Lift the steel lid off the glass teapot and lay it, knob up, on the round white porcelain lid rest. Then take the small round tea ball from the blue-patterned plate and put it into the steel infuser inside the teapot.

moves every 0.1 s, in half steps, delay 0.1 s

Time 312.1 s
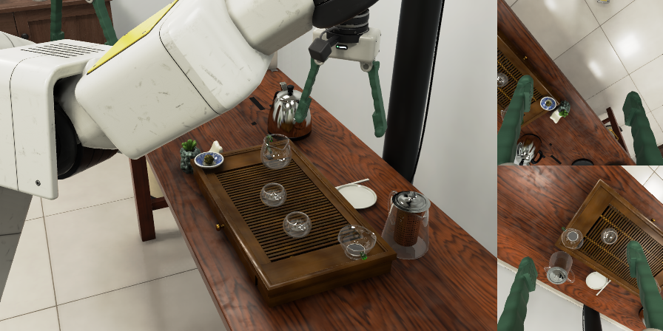C532 R537617469500600500408500540124e521533398 L419602515500600500408500540124e348522529

hold
R500506500 L500506500
R500518500e499512502 L500518500e501518504
R500534500e497526503 L499534502e502534507
R500546500e499538502 L499546502e504544509
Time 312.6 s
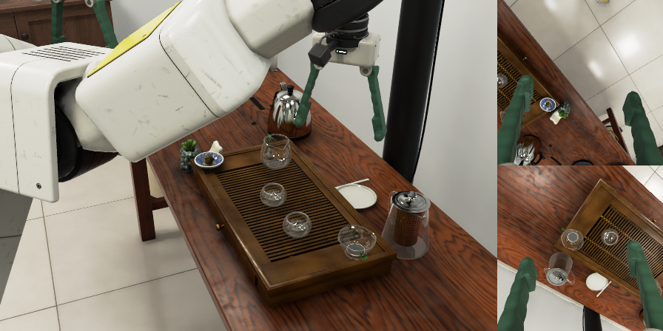C532 R537620468500600500408500540124e521535399 L419605515500600500408500540124e348524530

R502554501500500500500e504544501 L502552501e503548513
R500552500e506544502 L502550501e503546511
R500542500e502540501 L500542500e502540509
R500536500e502538501 L500538500e502538507
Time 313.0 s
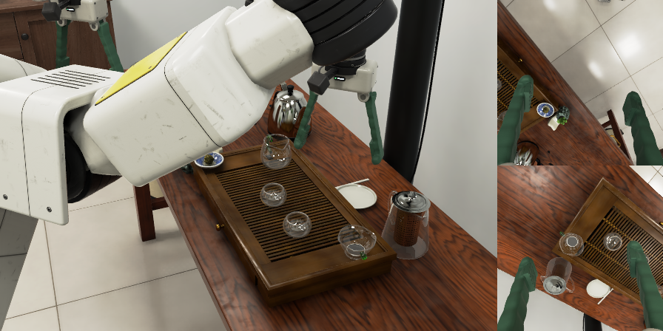C532 R537632469500600500408500540124e521544399 L420616515500600500408500540124e349534532

R500538500e502538501 L498538499e502538507
R500538500e502538501 L500538500e502538507
R500536500e500538500 L500536500e500536506
R500528500e498534499 L500528500e499532502
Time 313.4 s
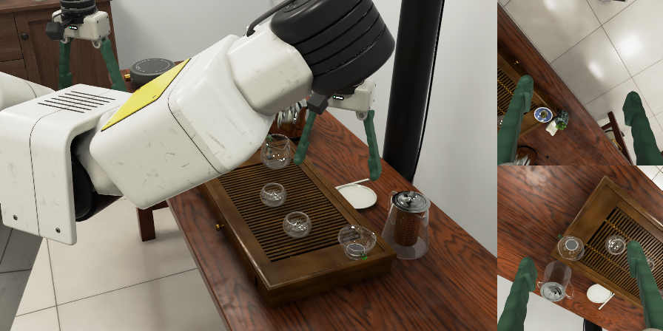C532 R537640469500600500408500540124e522552399 L420625515500600500408500540124e349542534

Re497518497 L499512498e500518500
Le501504498
hold
hold
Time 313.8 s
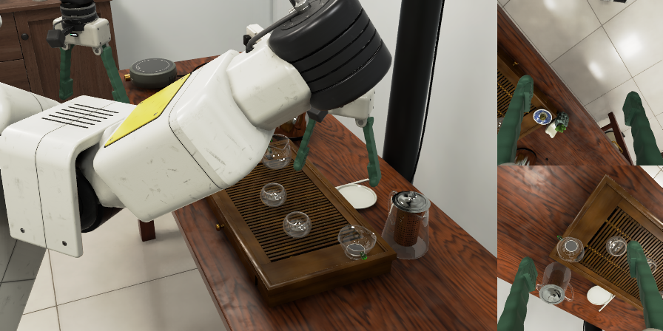C532 R537642469500600500408500540124e521556398 L419627515500600500408500540124e349547534

hold
R511506507502500499460e495492503
R525510517504500499460e489482512
R546518531507500498460e487476526
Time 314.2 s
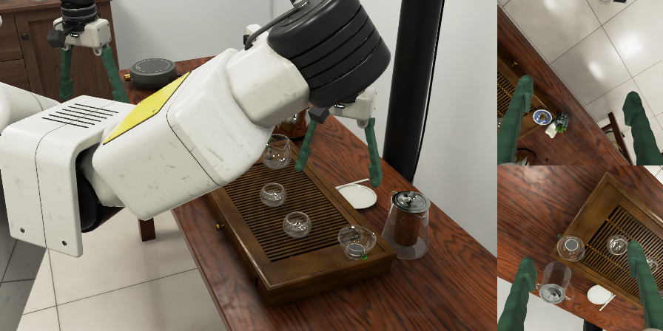C532 R539643470500600501408500540124e521556399 L419627515500600500408500540124e349547534

R565526544509500496460e499490535
R579530552512500495460e515512537
R587532556512500493460
R586534558512500493460
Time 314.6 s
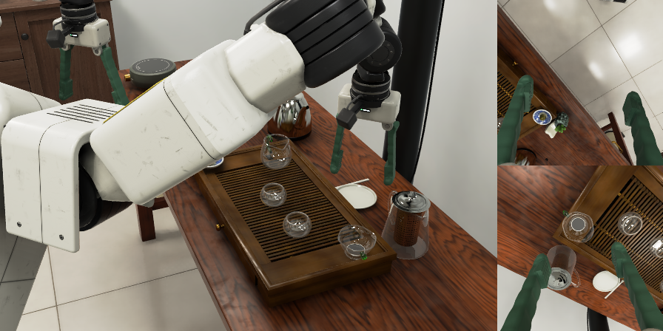C532 R553649479502600507408499540078e521554406 L419627515500600500408500540124e349547534

R586534558514500493467
R586538558515500491500
R585542555515500491500
R576546549512500493500
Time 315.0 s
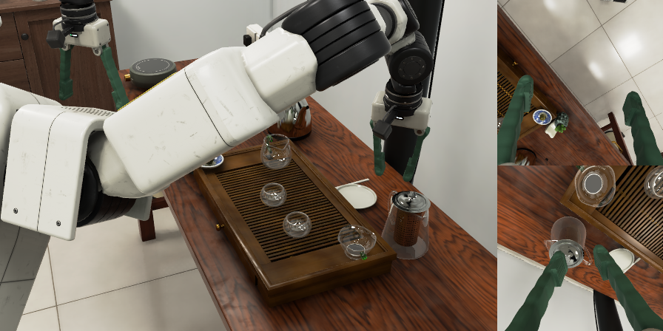C532 R571656492506598516408499540038e525560417 L419627515500600500408500540124e349547534

R564550541512502493500
R540542529510500494500
R519532513507500496500 L500500500
R507516504
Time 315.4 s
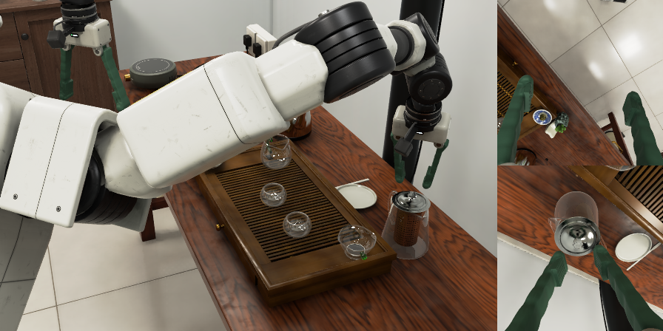C532 R583666500509597522408500539038e529568425 L420627515500600500408500540124e349547534

R502506501
hold
hold
R500508500
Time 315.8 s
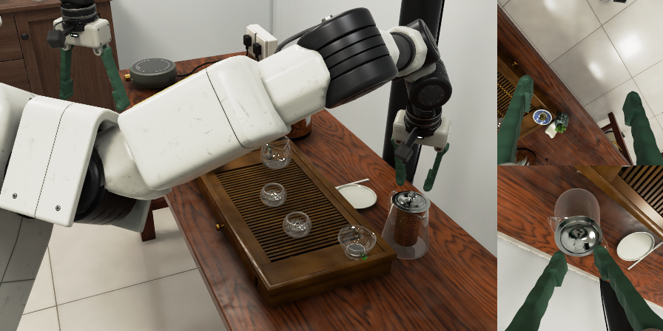C532 R583667500510597524408500540038e530570424 L419627515500600500408500540124e349547534

R500520500
R500530500
R499534502
R500528500
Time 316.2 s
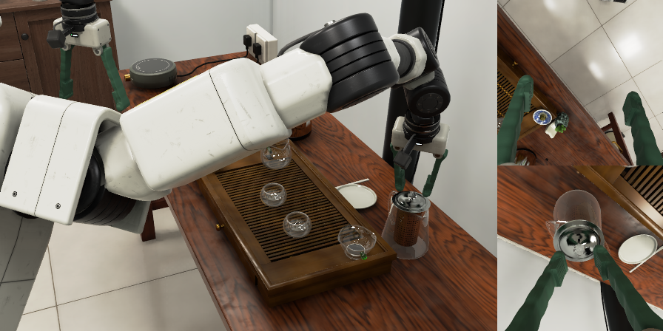C532 R583672500510597524408500540038e531571425 L419627515500600500408500540124e349547534

R500518500
R500510500
hold
hold
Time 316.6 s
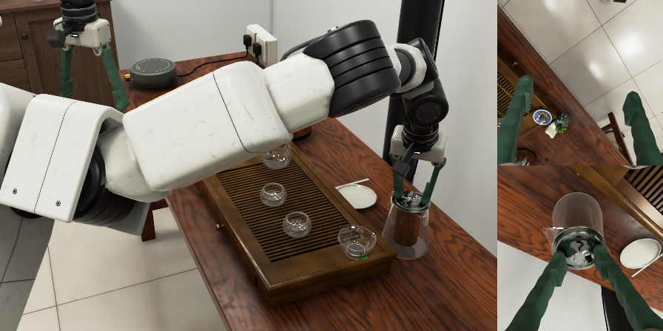C532 R583676500510597524408500540038e532574425 L419627515500600500408500540124e349547534

R500498500500500500472
hold
hold
hold
hold
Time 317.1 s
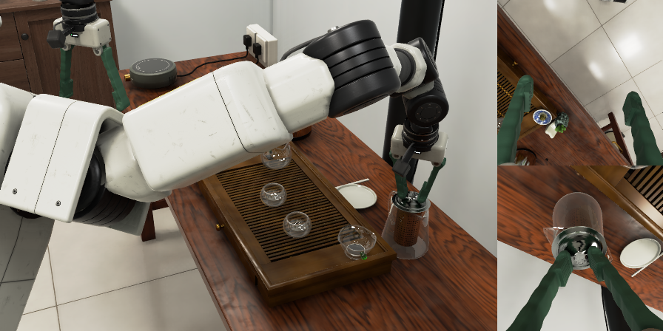C532 R583675500510597524408500540017e532574425 L419627515500600500408500540124e349547534

hold
hold
hold
R500494500
R500486500
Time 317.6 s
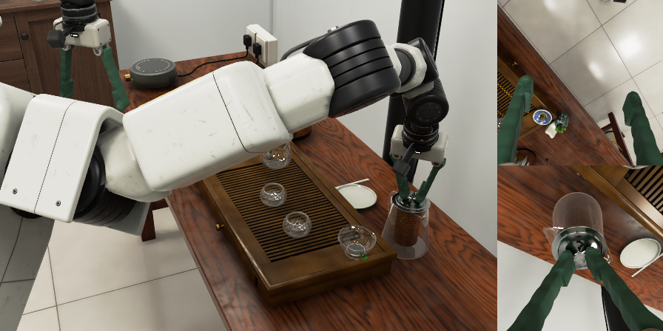C532 R583675500510597524408500540016e532574425 L420627515500600500408500540124e349547534

R500476500
R500470500
R500472500
R498480499
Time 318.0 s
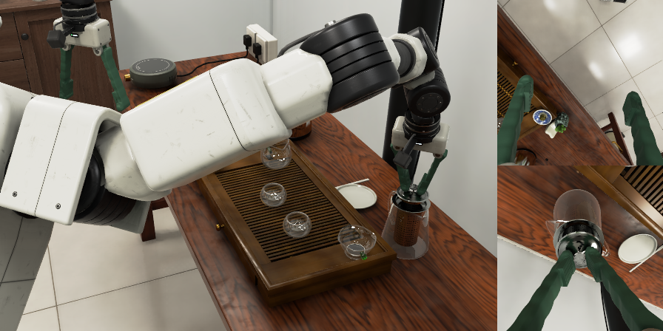C532 R583670500510597524408500540016e531571424 L419627515500600500408500540124e349547534

R500490500
hold
R500500500
hold
R499500502
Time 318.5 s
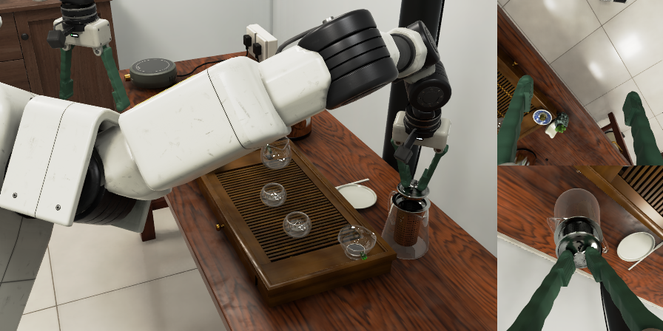C532 R583668500510597524408500540016e530570424 L420627515500600500408500540124e349547534

R495502513
R486504529
R475506556
R467508578
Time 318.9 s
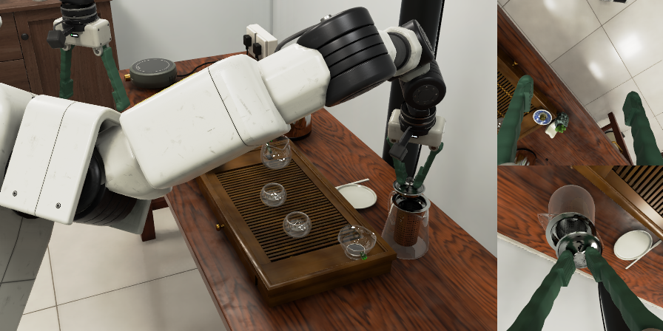C532 R581669505510597524408500540016e530570427 L420627515500600500408500540124e349547534

R462512591
R458514597
R458520599
R459528595
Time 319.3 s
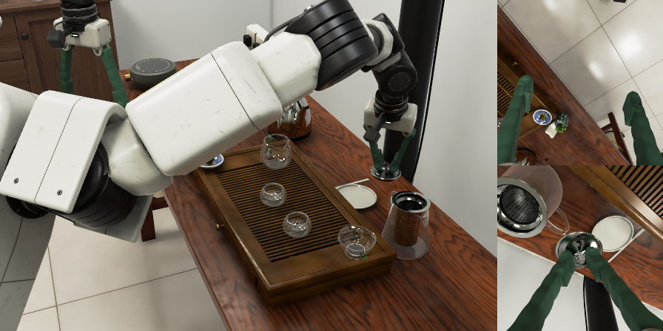C532 R572671525510597523408500540016e527571443 L420627515500600500408500540124e350547534

R463546585502500499500
R468564576
R475584556
R484592537e503566538
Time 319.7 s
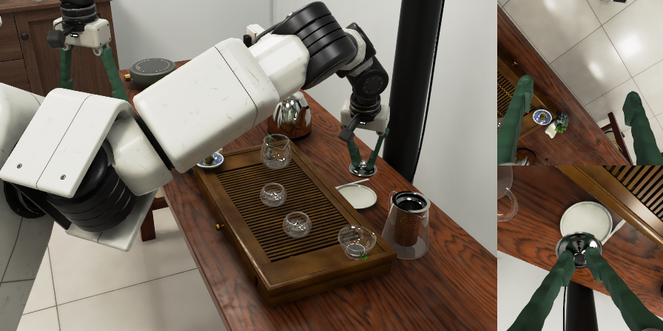C532 R564683543511597523408500540016e523578460 L419627515500600500408500540124e349547534

R494584517
R499568504
R500546500
R500526500
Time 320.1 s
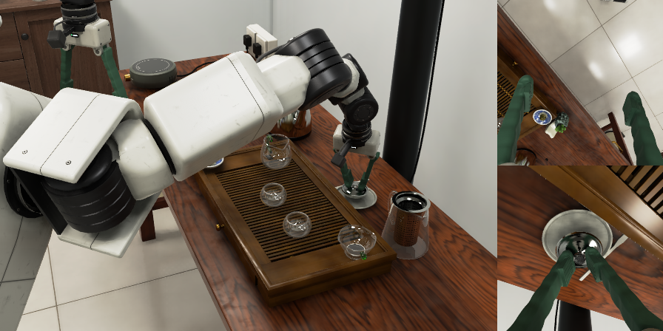C532 R562700546511597524408500540016e523590466 L420627515500600500408500540124e349547534

R500512500
R501504498
hold
hold
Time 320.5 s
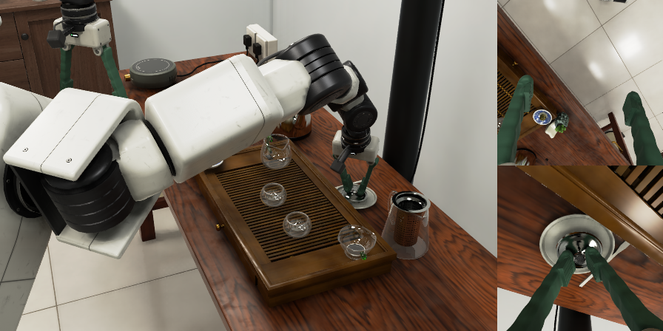C532 R562703546511596524408500540016e523593467 L420627515500600500408500540124e349547534

R500500500500500500518
hold
hold
hold
hold
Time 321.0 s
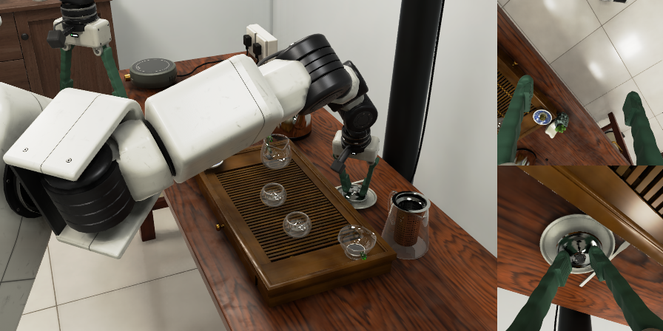C532 R562703546511596524408500540032e523593466 L419627515500600500408500540124e349547534

hold
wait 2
R500486500500498500500
R500466500502494501500
R500438500504488501500
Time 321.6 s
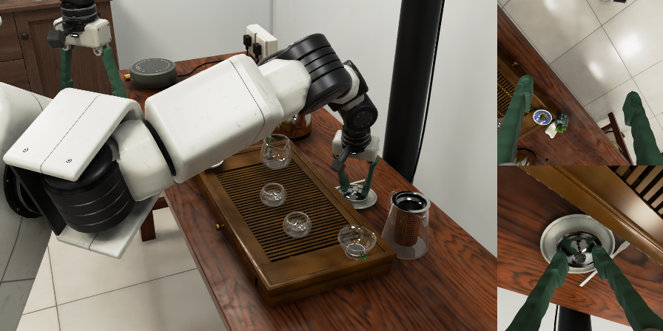C532 R562702546511596524408500539034e523592466 L420627515500600500408500540124e349547534

R498414501504484499500
R486400505504482499500
R471400507506480500500
R447416513506480502500
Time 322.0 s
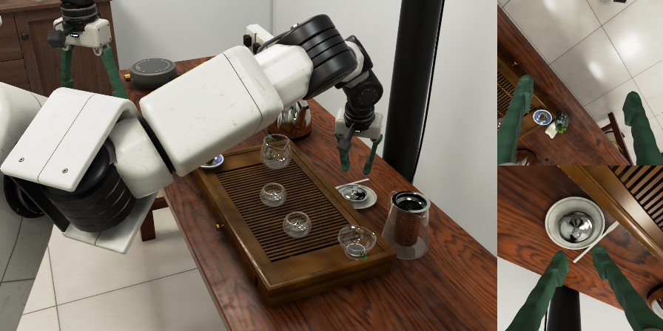C532 R561684547508595529404499529034e524581460 L420627515500600500408500540124e349547534

R423438519506480502500
R405464525506480502500
R396484527506480502500e501492490
R392496526506480500500e501500496
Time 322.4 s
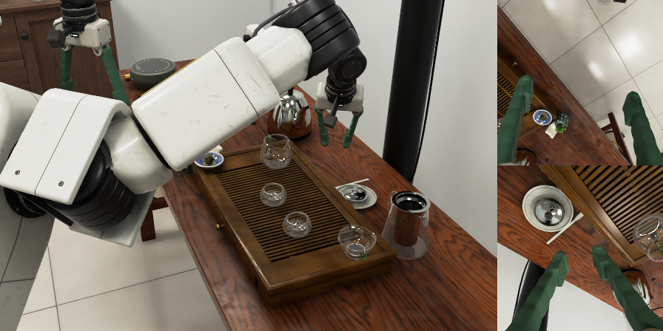C532 R546670550503594535401498514034e523572454 L419627515500600500408500540124e349547534

R394500526506480500500e498498501
R392498527506480502500e498504508
R390500525506480502500e501512513
R392500526506480502500
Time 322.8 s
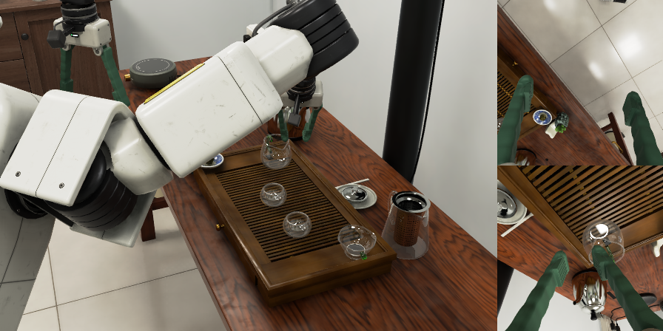C532 R522669556498592539400498499034e522572455 L420627515500600500408500540124e349547534

R394500526506480502500e494510521
R392500526508480502500e496518524
R392502526508480502500e489510528
R392506526506480502500e487516536
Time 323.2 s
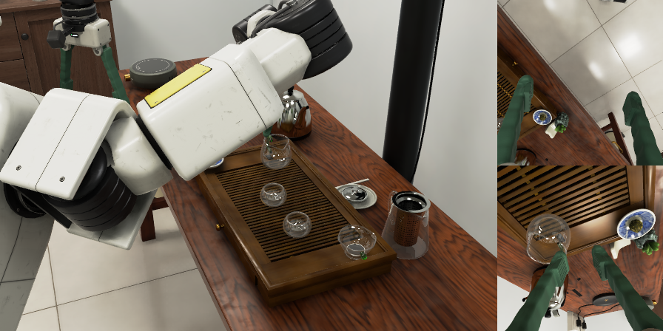C532 R498669561492590543401499484034e521574459 L419627515500600500408500540124e349547534

R394514524506480500500e487526540
R411534522506482500500e497546536
R431550517506482502500e502558532
R461550508506488502500
